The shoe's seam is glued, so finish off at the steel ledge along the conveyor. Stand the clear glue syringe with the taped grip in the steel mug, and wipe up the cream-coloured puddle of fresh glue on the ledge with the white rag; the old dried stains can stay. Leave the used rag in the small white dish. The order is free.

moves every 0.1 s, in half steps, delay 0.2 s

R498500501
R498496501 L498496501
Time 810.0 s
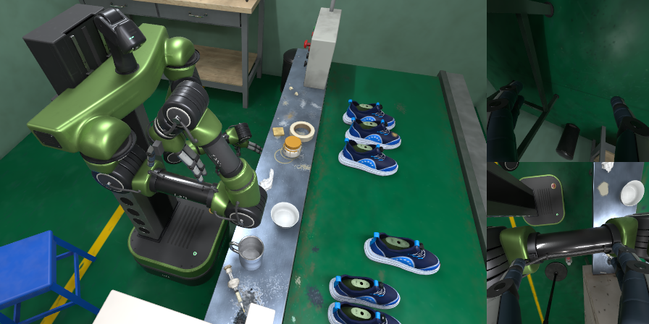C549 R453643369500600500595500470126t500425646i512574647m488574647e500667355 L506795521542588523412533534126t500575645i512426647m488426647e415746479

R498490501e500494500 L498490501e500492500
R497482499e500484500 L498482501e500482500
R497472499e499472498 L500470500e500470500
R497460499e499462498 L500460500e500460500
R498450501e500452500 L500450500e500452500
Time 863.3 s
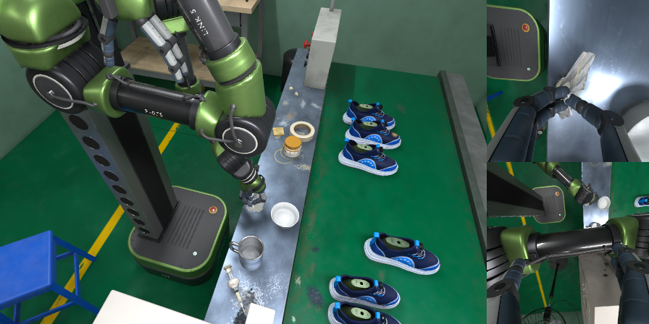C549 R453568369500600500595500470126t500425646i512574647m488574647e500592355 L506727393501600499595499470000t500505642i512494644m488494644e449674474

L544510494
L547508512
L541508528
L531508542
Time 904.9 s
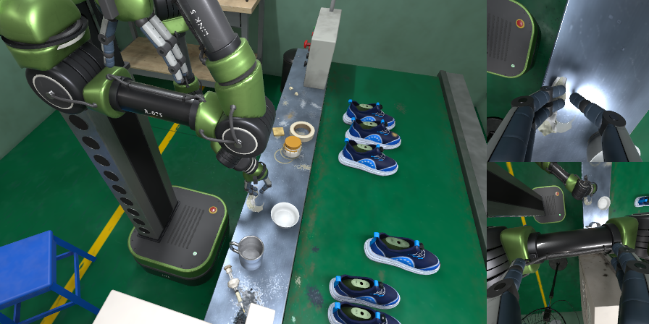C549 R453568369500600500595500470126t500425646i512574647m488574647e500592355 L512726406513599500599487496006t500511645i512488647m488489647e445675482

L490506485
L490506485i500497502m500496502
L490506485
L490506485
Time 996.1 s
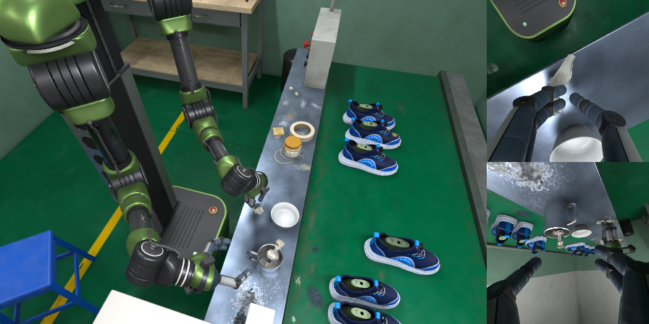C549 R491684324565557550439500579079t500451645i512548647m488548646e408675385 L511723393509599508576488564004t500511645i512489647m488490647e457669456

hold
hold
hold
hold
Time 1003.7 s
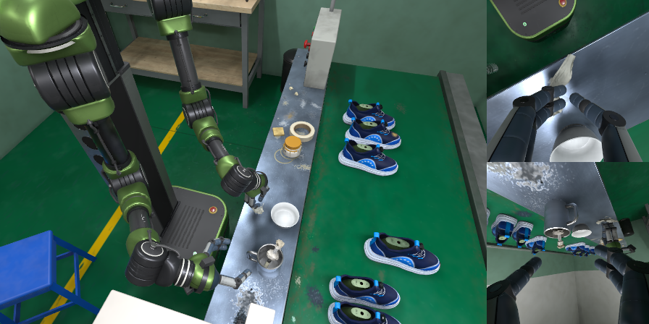C549 R491684324565557550439500579079t500451645i512548647m488548646e408675385 L511723393509599508576488564004t500511645i512489647m488490647e457669456

hold
hold
hold
hold
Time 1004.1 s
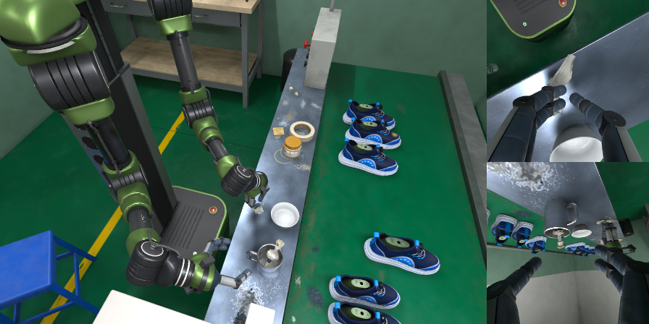C549 R491684324565557550439500579079t500451645i512548647m488548646e408675385 L511723393509599508576488564004t500511645i512489647m488490647e457669456

hold
hold
hold
hold
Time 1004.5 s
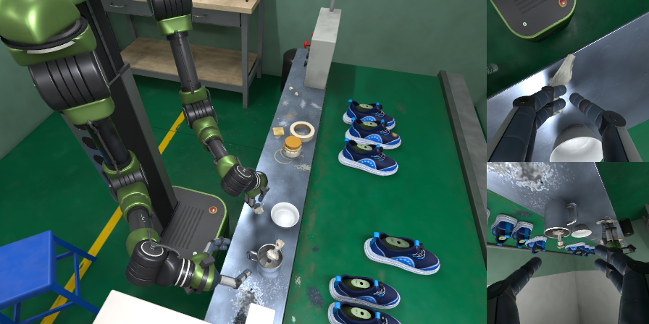C549 R491684324565557550439500579079t500451645i512548647m488548646e408675385 L511723393509599508576488564004t500511645i512489647m488490647e457669456

hold
hold
hold
hold
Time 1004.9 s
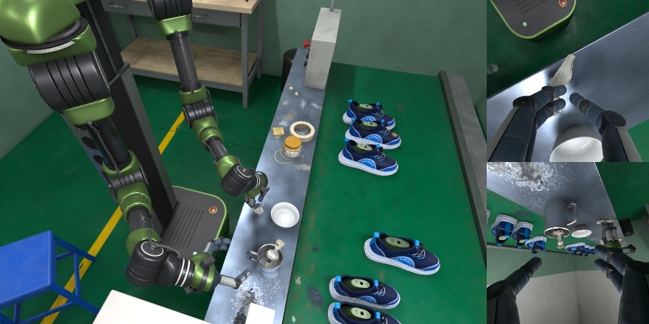C549 R491684324565557550439500579079t500451645i512548647m488548646e408675385 L511723393509599508576488564004t500511645i512489647m488490647e457669456

hold
hold
hold
hold
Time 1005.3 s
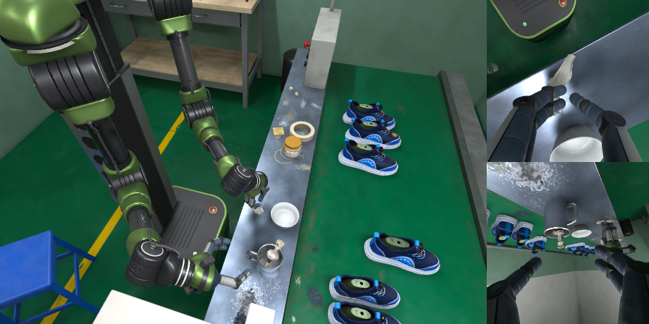C549 R491684324565557550439500579079t500451645i512548647m488548646e408675385 L511723393509599508576488564004t500511645i512489647m488490647e457669456

hold
hold
hold
hold
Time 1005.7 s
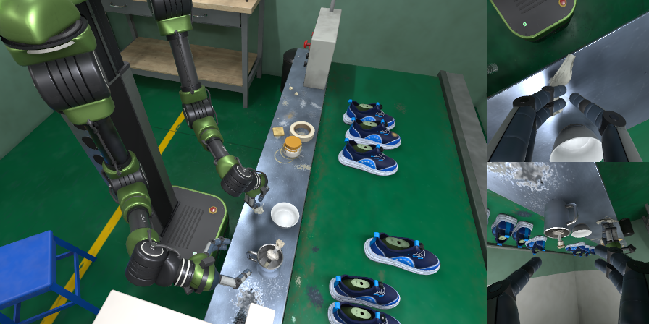C549 R491684324565557550439500579079t500451645i512548647m488548646e408675385 L511723393509599508576488564004t500511645i512489647m488490647e457669456

hold
hold
hold
hold
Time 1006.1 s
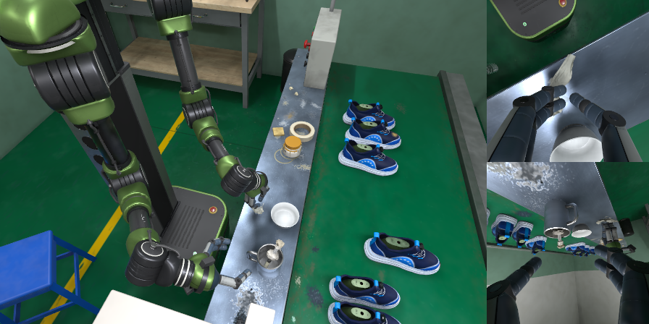C549 R491684324565557550439500579079t500451645i512548647m488548646e408675385 L511723393509599508576488564004t500511645i512489647m488490647e457669456

hold
hold
hold
hold
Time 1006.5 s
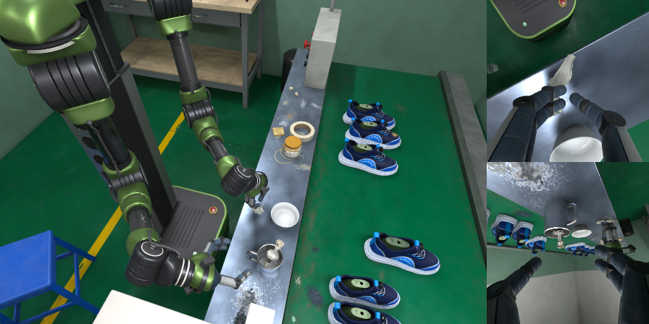C549 R491684324565557550439500579079t500451645i512548647m488548646e408675385 L511723393509599508576488564004t500511645i512489647m488490647e457669456

hold
hold
hold
hold
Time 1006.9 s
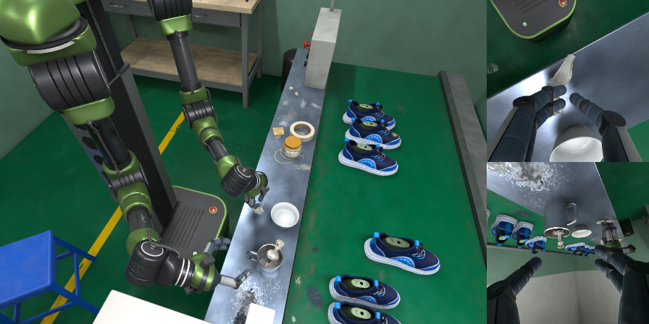C549 R491684324565557550439500579079t500451645i512548647m488548646e408675385 L511723393509599508576488564004t500511645i512489647m488490647e457669456

hold
hold
hold
hold
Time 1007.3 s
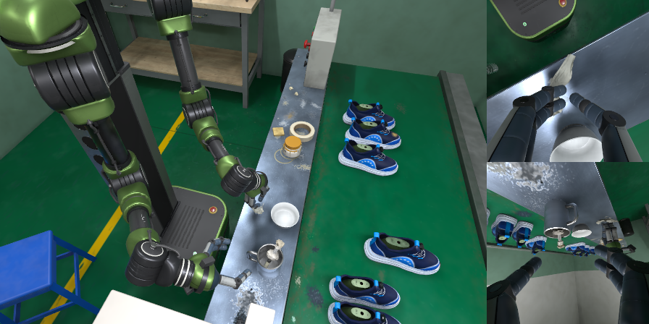C549 R491684324565557550439500579079t500451645i512548647m488548646e408675385 L511723393509599508576488564004t500511645i512489647m488490647e457669456

hold
hold
hold
L498502501
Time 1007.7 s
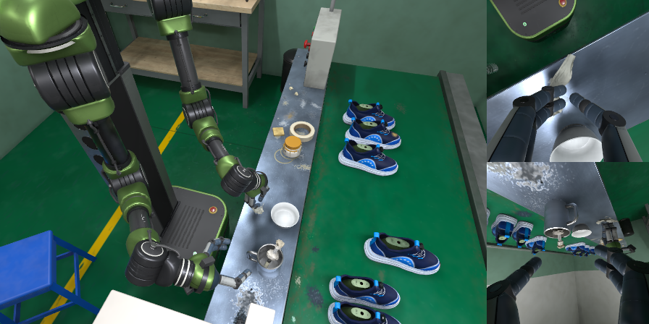C549 R491684324565557550439500579079t500451645i512548647m488548646e408675385 L511723393509599508576488564004t500511645i512489647m488490647e457669456

L497506499
L497510499
L497512499
L496512501
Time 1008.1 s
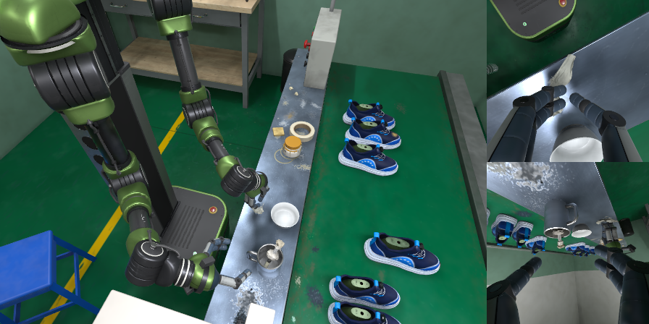C549 R491684324565557550439500579079t500451645i512548647m488548646e408675385 L511724393509599508576488564004t500511645i512489647m488490647e457669456

L496510501
L496506501
L497504499
L498502501
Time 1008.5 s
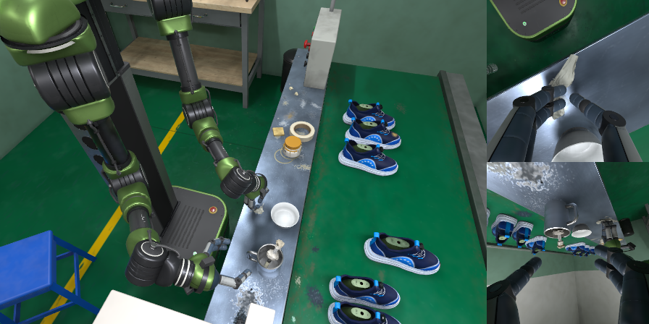C549 R491684323565557550439500579079t500451645i512548647m488548646e408675385 L511725393509599508576488564004t500511645i512489647m488490647e457669456

hold
hold
hold
hold
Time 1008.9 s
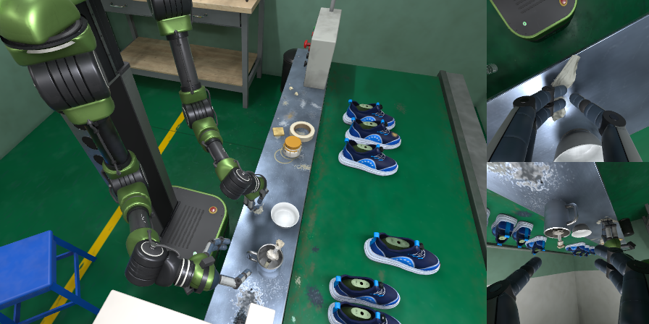C549 R491684324565557550439500579079t500451645i512548647m488548646e408675385 L510726393509599508576488564004t500511645i512490647m488490646e457669456

L497500499499506498500
L496500498499512498500
L494500494499518498500
L492500496500520500500
